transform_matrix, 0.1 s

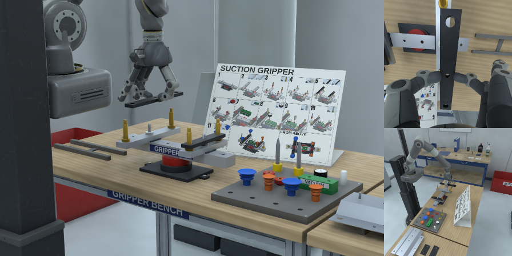R 538 100 189, 1 -1 -100, 3 100 -1, 25, tips 0 -26 157, 30 108 170, 0 22 159, -30 101 174. Base. Camera -924 -1084 555, 79 57 -24, 58 -81 -1
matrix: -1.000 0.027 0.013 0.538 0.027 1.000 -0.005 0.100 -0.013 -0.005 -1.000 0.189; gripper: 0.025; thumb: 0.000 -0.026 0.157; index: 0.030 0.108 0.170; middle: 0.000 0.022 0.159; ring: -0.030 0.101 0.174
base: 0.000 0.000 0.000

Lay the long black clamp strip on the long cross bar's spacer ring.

matrix: -0.999 0.036 0.001 0.498 0.036 0.999 -0.009 0.085 -0.001 -0.009 -1.000 0.187; gripper: 0.010; thumb: 0.000 -0.009 0.148; index: 0.030 0.109 0.170; middle: 0.000 -0.006 0.143
